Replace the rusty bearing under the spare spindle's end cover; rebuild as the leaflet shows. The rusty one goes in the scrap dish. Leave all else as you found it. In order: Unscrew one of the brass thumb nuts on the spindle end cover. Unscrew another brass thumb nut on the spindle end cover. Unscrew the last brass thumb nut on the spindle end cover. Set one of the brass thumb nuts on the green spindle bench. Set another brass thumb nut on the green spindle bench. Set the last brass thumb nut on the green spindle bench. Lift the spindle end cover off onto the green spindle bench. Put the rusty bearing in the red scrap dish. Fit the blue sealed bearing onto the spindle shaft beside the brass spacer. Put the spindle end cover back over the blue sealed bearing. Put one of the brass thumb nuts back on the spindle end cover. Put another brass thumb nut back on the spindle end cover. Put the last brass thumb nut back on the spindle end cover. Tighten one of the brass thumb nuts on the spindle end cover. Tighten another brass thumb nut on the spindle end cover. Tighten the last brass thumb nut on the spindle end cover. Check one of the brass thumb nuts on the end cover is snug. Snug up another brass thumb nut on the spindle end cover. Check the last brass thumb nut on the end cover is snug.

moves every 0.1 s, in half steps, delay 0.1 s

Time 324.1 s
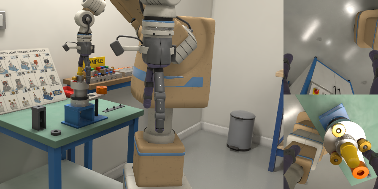C515 R444570578500600501460499592108t500439647i500564646e460470625 L509550401500600500487500599126t500575646i500426647e486477450

R484498477i500493502
R500498476i500490502
R510496477i500488503
R511496483i500486503
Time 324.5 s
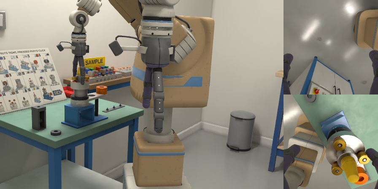C515 R440570573500600501460499591113t500439646i500569645e459470620 L508550401500600500487500599126t500575646i500426647e486477450

R496498496i500485503
R479498512i500489502
R481498541i500495501
R499498564i500503499
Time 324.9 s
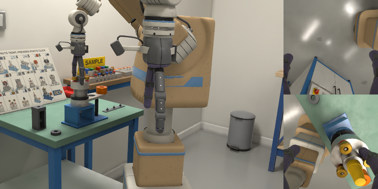C515 R439570572500600500459500591099t500439647i500555648e459471620 L509550401500600500487500599126t500575646i500426647e486477450

R536498551i500507499
R563498519
R547498490
R512498477
